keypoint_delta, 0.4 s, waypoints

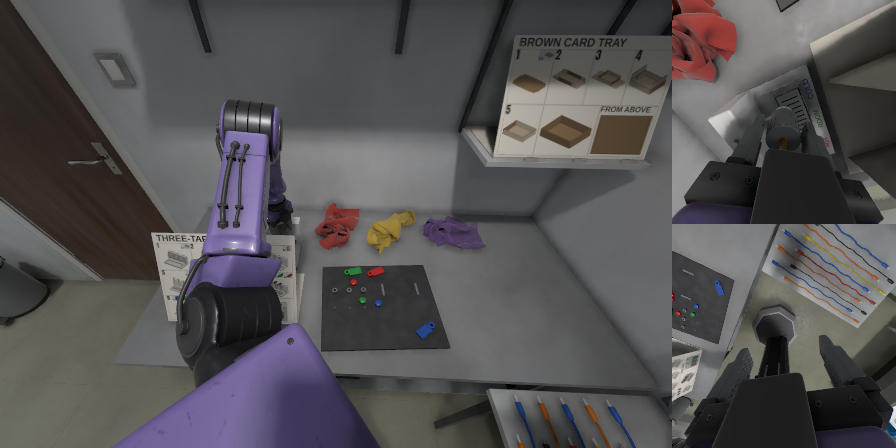R 371 290 -5, 0 100 0, 60 0 -80, 94. L -196 643 598, 0 100 0, -60 0 -80, 52. Base. Head 53 45. Camera 783, 0 71 70, 100 0 0

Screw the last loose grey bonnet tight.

R500500500 L500499500503501503496501497 B500500500
